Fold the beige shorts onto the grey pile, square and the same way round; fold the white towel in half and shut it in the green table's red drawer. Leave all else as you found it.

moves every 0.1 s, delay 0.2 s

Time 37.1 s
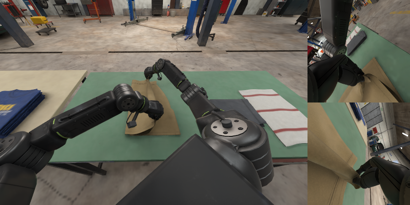C549 R489619418493591540403485518000t514534604i520546606m502539606r490538603l477540592e547585331 L503601313501599517401504484000t512467605i518458606m502461606r490462603l477460592e418567265 E463549

R506505499500501510500 L526525498503502508500e528508511
R507506499500502509500 L526526498503502510500e531508511
R507506499500502509500 L525526498504502510500e532509510
R506506498499502509500 L524526497503503510500e533512508
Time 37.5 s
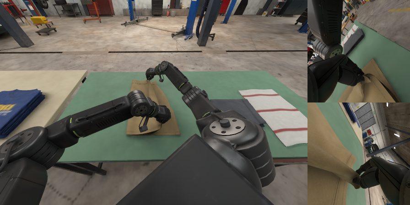C549 R490621418485591539405476519000t514534604i520546606m502539606r490538603l477540592e548587330 L510609313498598518401500485000t512467605i518458606m502461606r490462603l477460592e423568268 E463549

R506505498499501509500 L522525498503503510500e532518504
R506505498500501508500 L520523497503503509500e531521502
R505504499500501507500 L516518498503502507500e526519500
R504503499500501505500 L512513498502501505500e520516499
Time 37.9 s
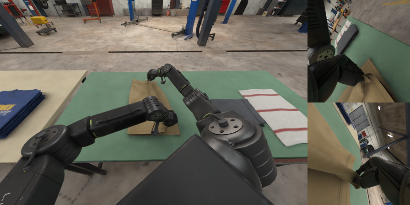C549 R492623418476589539408466521000t514534604i520546606m502539606r490538603l477540592e549590328 L518618313486597521401489488000t512467605i518458606m502461606r490462603l477460592e435574270 E463549

L507508498
R501500498 L504504498
hold
hold
